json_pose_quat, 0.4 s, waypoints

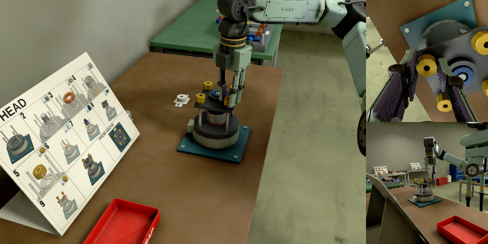R 604 -107 184, 0 0 -100, 92 -39 0, 27. Base. Camera 451 713 643, 28 -79 -55, -95 -32 -1
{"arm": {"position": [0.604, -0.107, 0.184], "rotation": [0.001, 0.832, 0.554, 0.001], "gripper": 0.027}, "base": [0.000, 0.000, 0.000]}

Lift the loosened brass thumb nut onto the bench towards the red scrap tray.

{"arm": {"position": [0.603, -0.105, 0.184], "rotation": [0.002, 0.519, 0.855, 0.001], "gripper": 0.018}, "base": [0.000, 0.000, -0.001]}
